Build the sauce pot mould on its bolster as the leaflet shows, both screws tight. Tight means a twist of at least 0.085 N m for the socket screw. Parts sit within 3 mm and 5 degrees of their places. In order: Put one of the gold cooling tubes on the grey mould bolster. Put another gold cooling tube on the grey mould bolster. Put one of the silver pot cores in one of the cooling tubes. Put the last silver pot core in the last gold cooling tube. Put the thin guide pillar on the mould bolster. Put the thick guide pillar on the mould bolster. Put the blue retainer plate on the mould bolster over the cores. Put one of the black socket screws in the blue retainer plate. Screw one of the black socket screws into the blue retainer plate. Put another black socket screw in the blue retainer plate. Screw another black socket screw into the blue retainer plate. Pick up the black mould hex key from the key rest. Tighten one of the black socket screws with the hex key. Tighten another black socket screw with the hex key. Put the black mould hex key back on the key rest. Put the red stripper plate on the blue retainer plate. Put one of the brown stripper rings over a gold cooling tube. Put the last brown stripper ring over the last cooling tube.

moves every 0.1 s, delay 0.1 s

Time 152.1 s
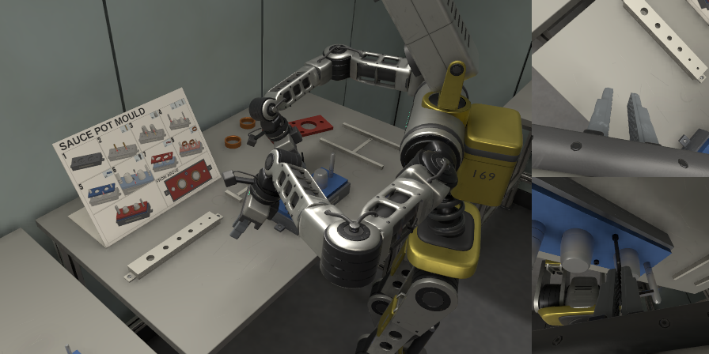C537 R524709536551586502496501600005e549650583 L480695455453588507514500599020e530639384

R500501500500513500500
R500500499500511500500
R500500500500507500500
hold
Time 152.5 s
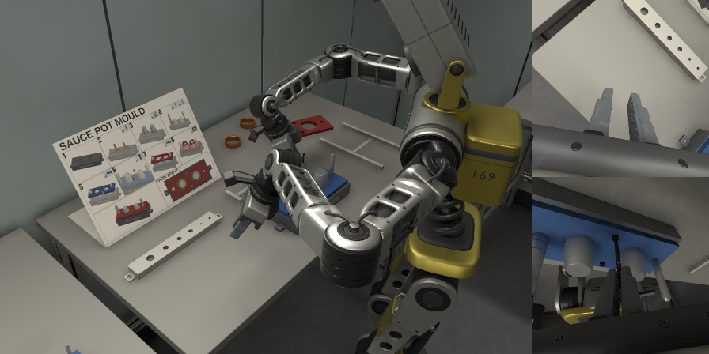C537 R524709536550586493513501599005e551651586 L480695455453588507514500599020e530639384

hold
R500500499500507500500
R500501499500514500500
R500501500500517500500
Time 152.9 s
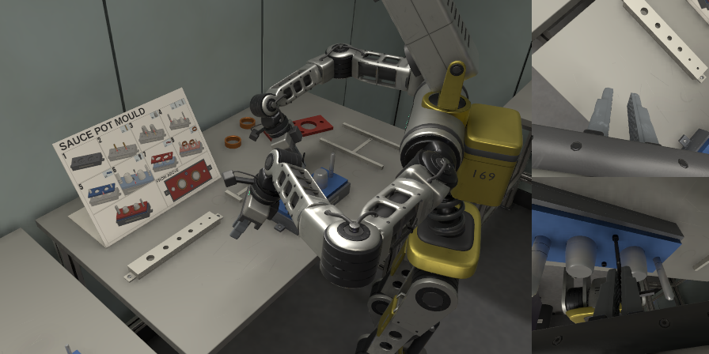C537 R524709536550586490520500598005e551651588 L480695455453588507514500599020e530639384

R500501500500517500500
R500501500500517500500
R500501500500517500500
R500501499500517500500
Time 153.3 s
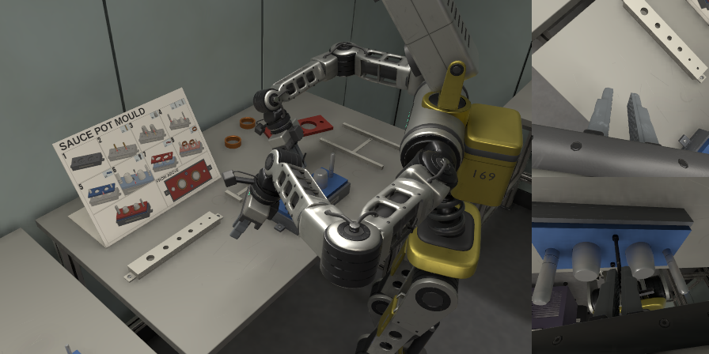C537 R524709536546586478543500590005e555651593 L480695455453588507514500599020e530639384

R500501499500517500500
R500501499500518501500
R499501500499518501500
R499501500499518500500
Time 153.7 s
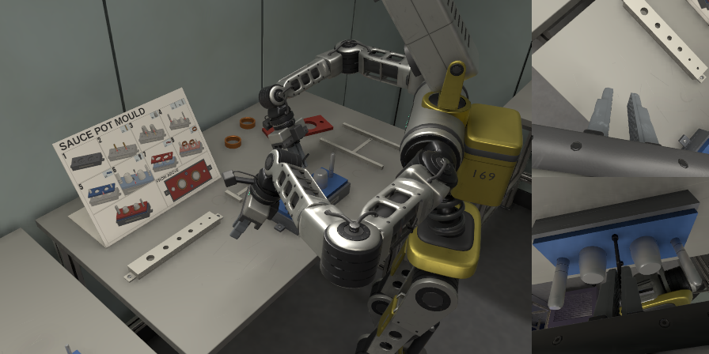C537 R524709536539586468564500577005e559651598 L480695455453588507514500599020e530639384

R499501500500517500500
R499501499500511501500
hold
R499501500
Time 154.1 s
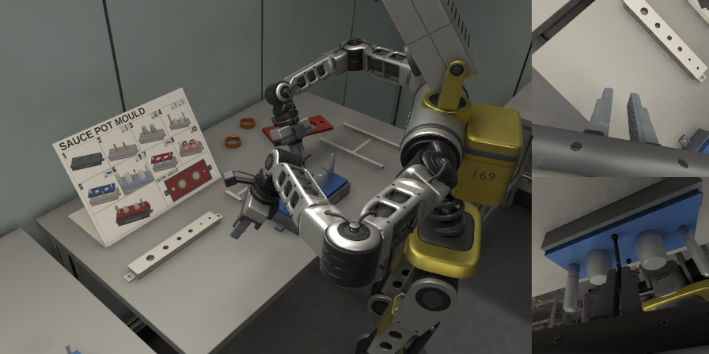C537 R524709536532586459578500562005e563652602 L480695455453588507514500599020e530639384

hold
R499501500500500501500
R499501500500496501500e496495497
R499501500500492501500e493495494
R499501500500490501500
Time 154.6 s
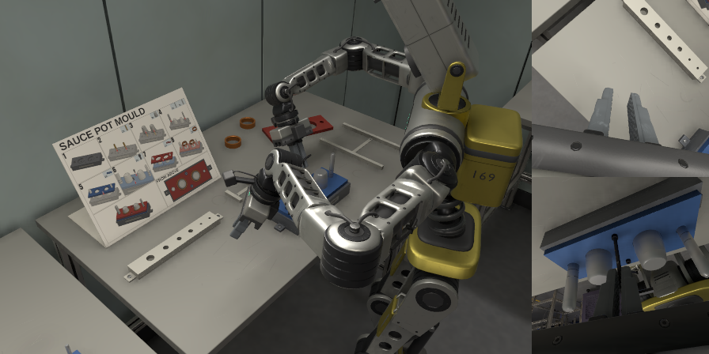C537 R524709536533586461576500565005e563651601 L480696456453588507514500599020e530640384

R499499500500490501500
R500493500500493501500
R501487498500494501500
R507485494500491500500
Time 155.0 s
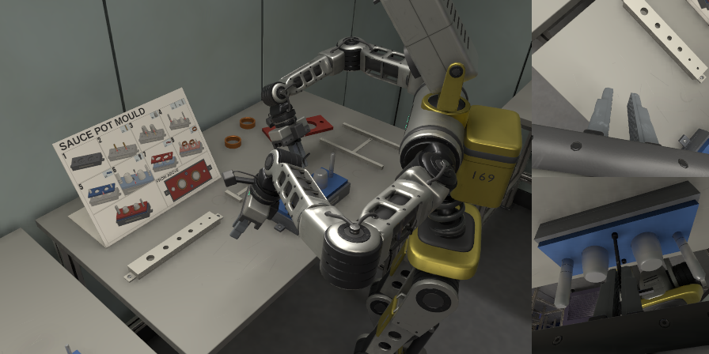C537 R524707536537586465568501574005e560650599 L480695455453588507514500599020e530640384

R515485488500487500500
R521487482501485500500
R524489478501484499500
R521495481500485499500
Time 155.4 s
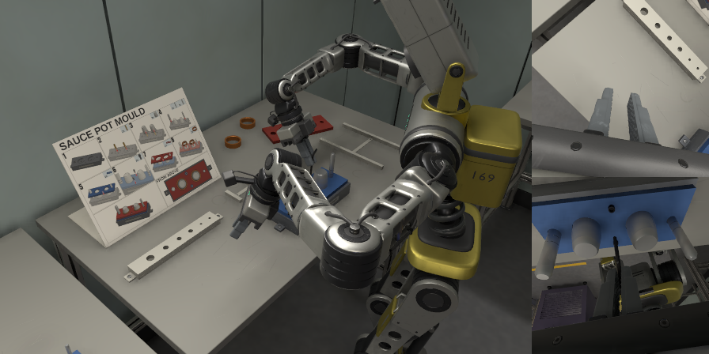C537 R531701530543586474552500585005e558647596 L480695455453588507514500599020e530640384

R515500486500486500500
R509506493500490500500
R504509498500495500500
R501507500
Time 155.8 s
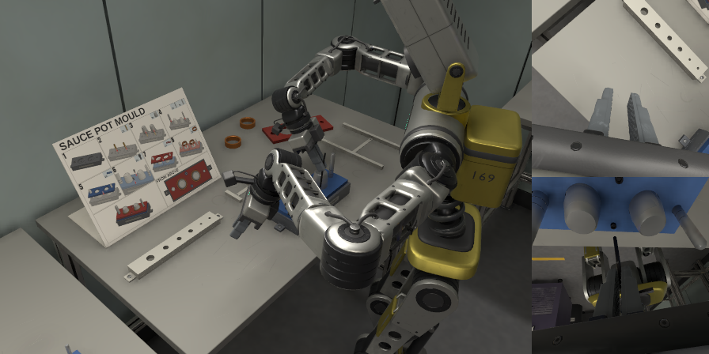C537 R537702525547586482536500593005e554646592 L480695455453588507514500599020e530640384

hold
hold
hold
R499504500499498499500
R499509500499497498500
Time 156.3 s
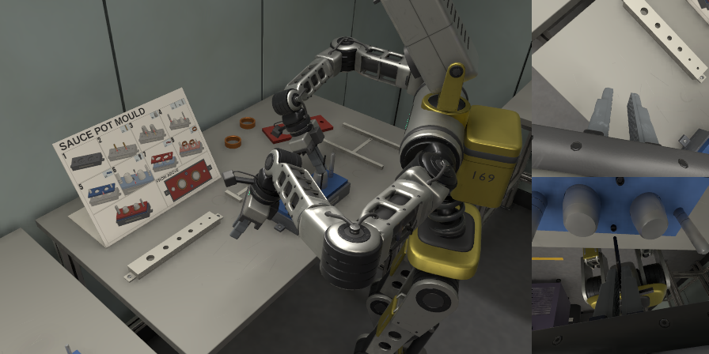C537 R537703525547586482536500593005e554647592 L480695455453588507514500599020e530640384

R500511500
R500509500
R500507500
R500505500
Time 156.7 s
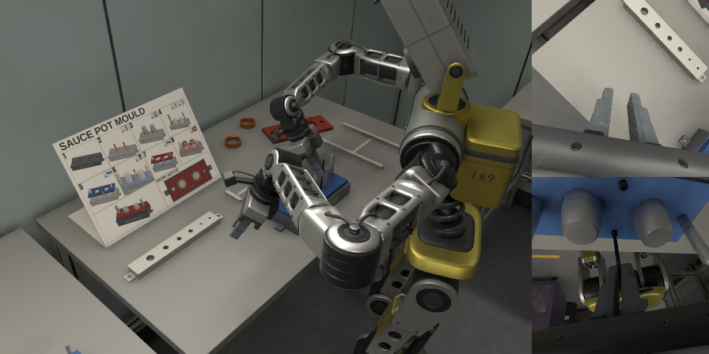C537 R537707525549585482533500594005e553650591 L480695455453588507514500599020e530640384

R500504500500502500500
R500502500500504500500
R500502500500508500500
R500501500500512500500
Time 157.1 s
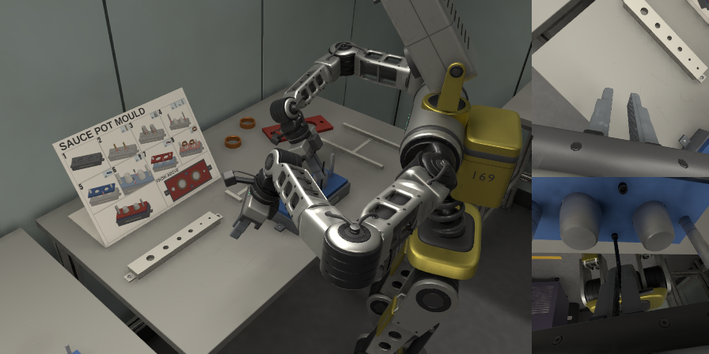C537 R537709525549585481536500593005e554651591 L480695455453588507514500599020e530640384

R500501499500513500500
R500500499500512500500
R500500500500507500500
hold
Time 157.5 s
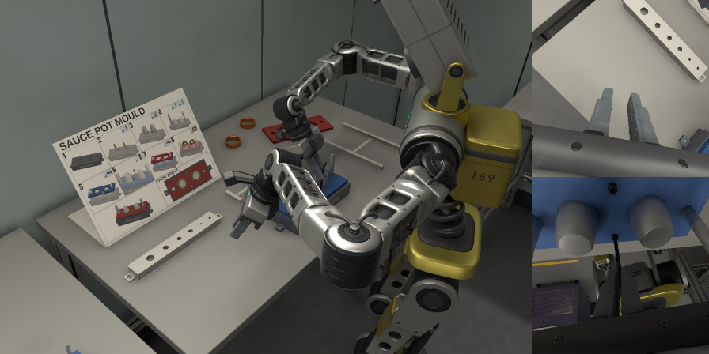C537 R537709525545585473552500585005e557651595 L480695455453588507514500599020e530640384

hold
R500500500500507500500
R500501499500514500500
R500501500499516500500
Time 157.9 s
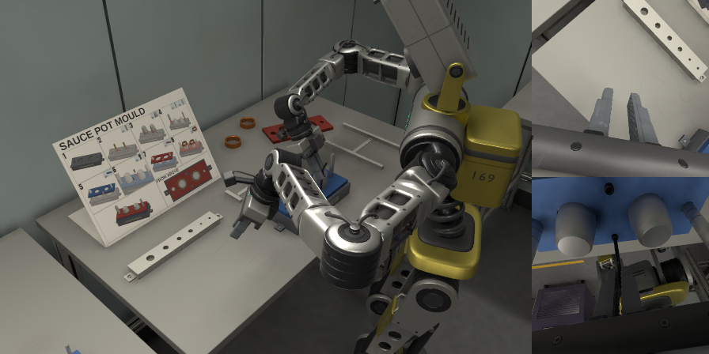C537 R537709525543585471557500582005e558651596 L480695455453588507514500599020e530640384

R500501500500516500500
R500501499500517500500
R499501499500517500500
R499501499500517500500
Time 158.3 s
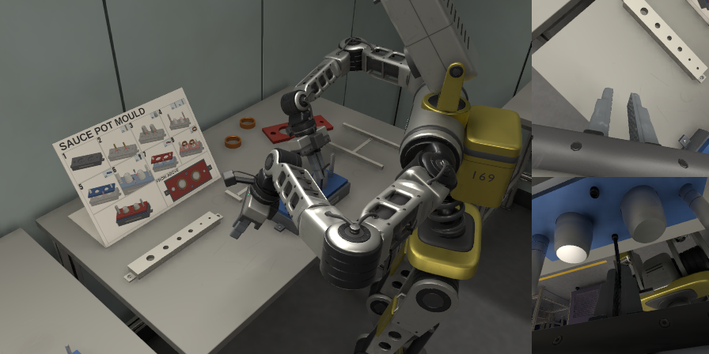C537 R537709524535585461575500566005e563651601 L480695455453588507514500599020e530640384

R499501499500517500500
R499501500500517500500
R499501500500516500500
R499501500500511500500
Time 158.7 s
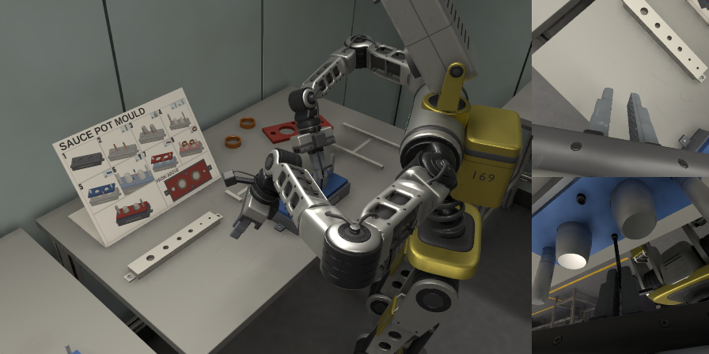C537 R537709524525585454588500547005e568651605 L480695455453588507514500599020e530640384

hold
hold
R499501500501496501500
R499501500501491501500
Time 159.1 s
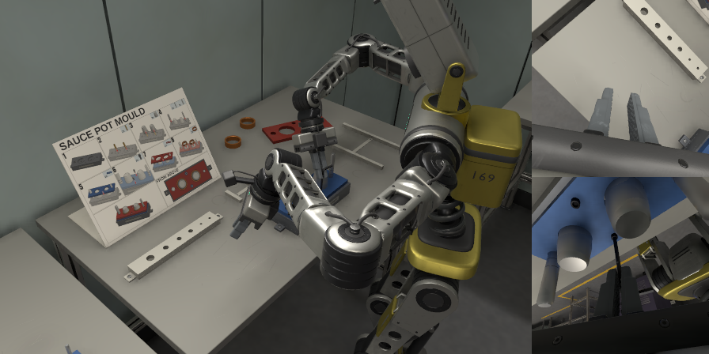C537 R537709524522585451592499539005e569651607 L480695455453588507514500599020e530640384

R499500500500489501500
R499499501500490501500
R498493501498492504500
R495488504497493508500
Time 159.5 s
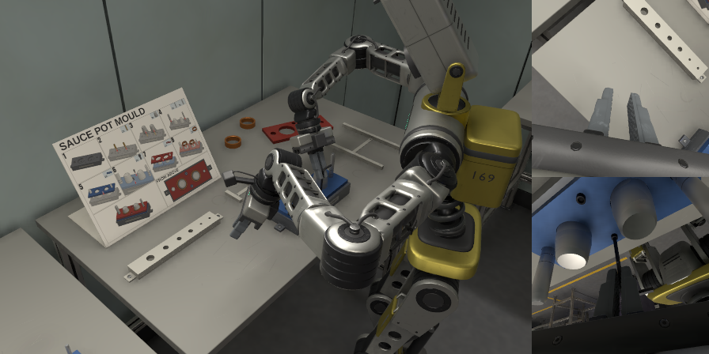C537 R537709524528585455586499552005e566651604 L480695455453588507514500599020e530640384

R486489516494490515500
R479494528491485520500
R473499535490483523500
R471502535491482524500
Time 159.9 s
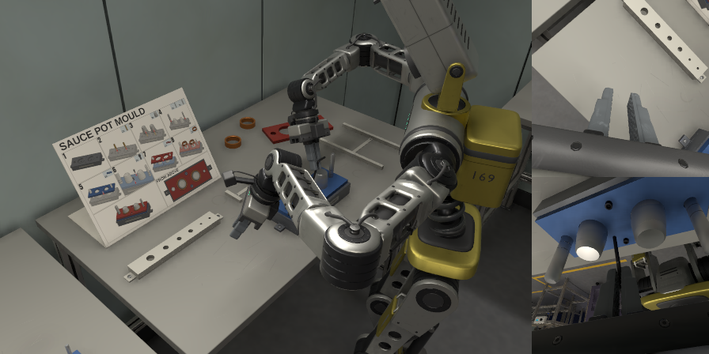C537 R531705531518585451574521564005e572651609 L480695455453588507514500599020e530640384

R470503529493482526500
R469504523494481528500e512509505
R468503516495481529500e506507502
R466503511497482530500e503510500
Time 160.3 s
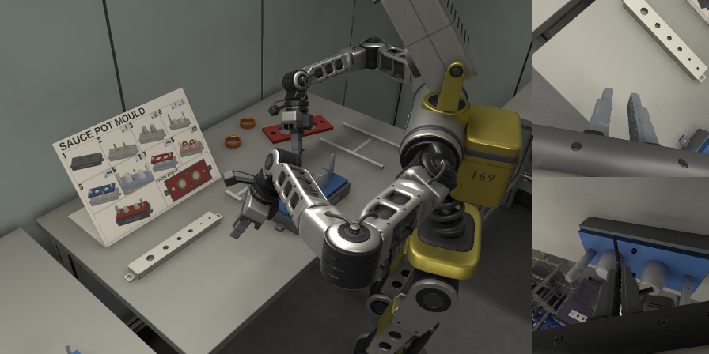C537 R518706543500583444541552575005e580656612 L480695455453588507514500599020e530639384

R464503506499483530500
R463502502500483530500
R467503499501483531500
R470506498503484531500
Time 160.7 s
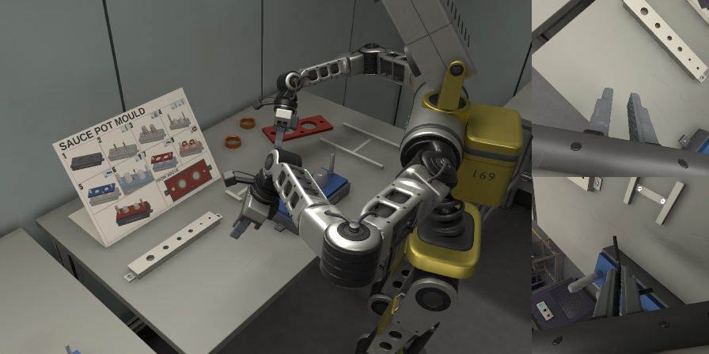C537 R503707547480576439494562578005e579661611 L480695455453588507514500599020e530639384

R474511498505485531500
R476516498506486532500
R480523498507486532500
R483530498508487531500
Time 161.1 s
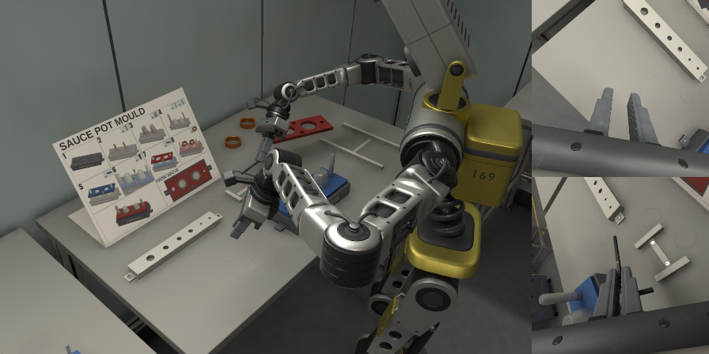C537 R491712546461566436451544575005e579669609 L480695455453588507514500599020e530639384

R487537499509490528500
R491540499509492524500
R496533500506495517500
R499524500503497509500
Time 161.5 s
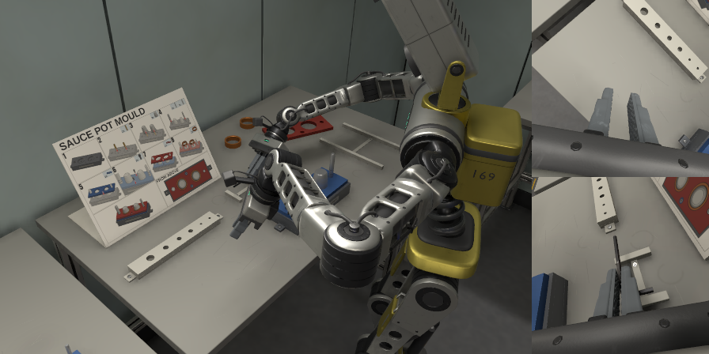C537 R485727545446555436428509569005e581682605 L480695455453588507514500599020e530639384

R500516500502499504500
R500512500
R500506500
hold
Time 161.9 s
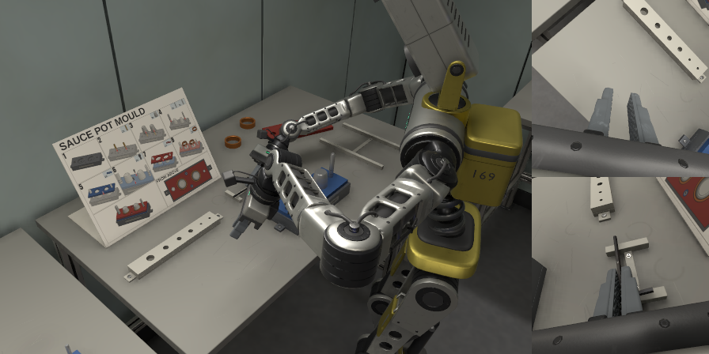C537 R485735545443552437426500567005e583688602 L480695455453588507514500599020e530639384

hold
R500501500500500500510
R500501500500500500509
hold
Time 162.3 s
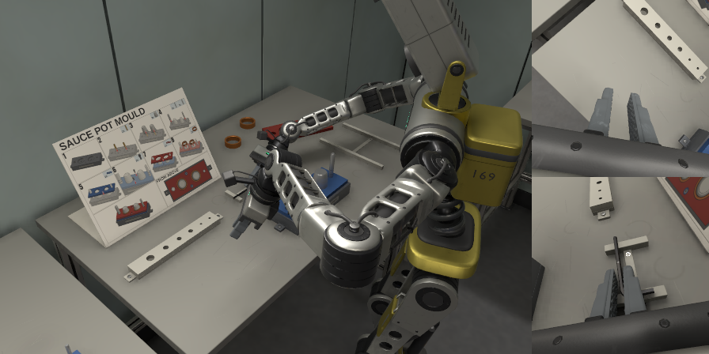C537 R485735545443552437426500567015e583688601 L480695455453588507514500599020e530639384

hold
R500494500500500499500
R500483500
R503476507503501495517
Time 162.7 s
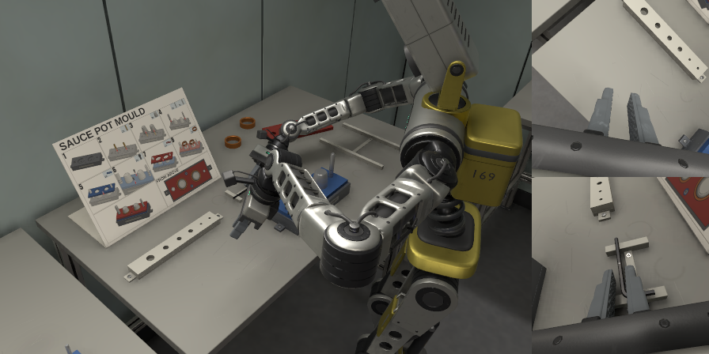C537 R485733545443553437426501567014e583688602 L480695455453588507514500599020e530639384

R509477519506502489500
R515482534508504486524
R521490545509504485500e511469519
R524496551509504486509
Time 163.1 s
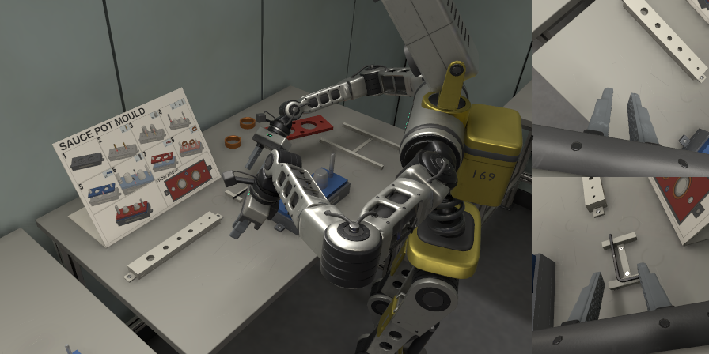C537 R489725556450567445429505571043e583676609 L480695455453588507514500599020e530639384

R524499553508504487500
R524502552509505486510
R524503551510505486500
R523503551510506485511
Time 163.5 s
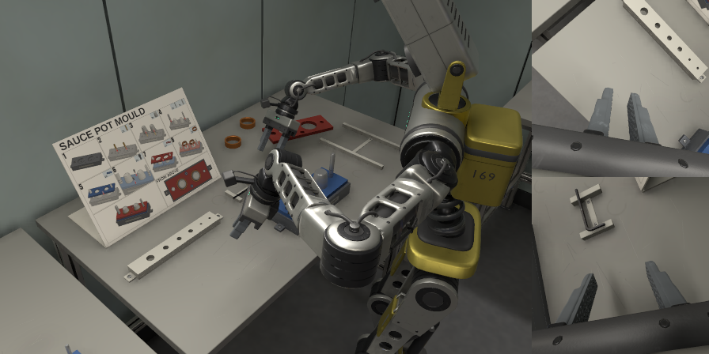C537 R500725578462582458436509576062e590667615 L480695455453588507514500599020e530639384

R523503551511506485500
R524503551512506486511
R525503552512507486500
R525503554512507486511
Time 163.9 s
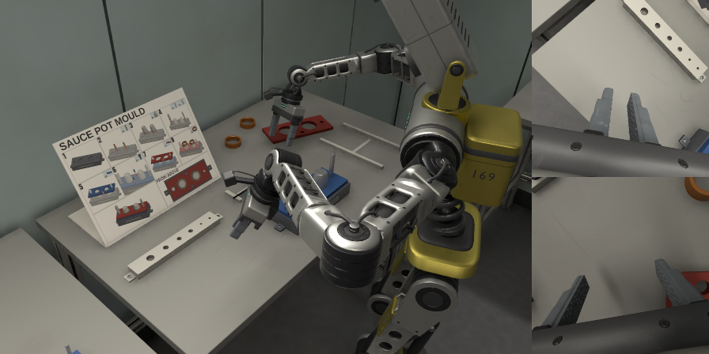C537 R510726601477594475446509583084e593662617 L480695455453588507514500599020e530639384

R525502554511506487500e501490502
R524501553511506489511
R524501552510505490500
R520501544508504492504
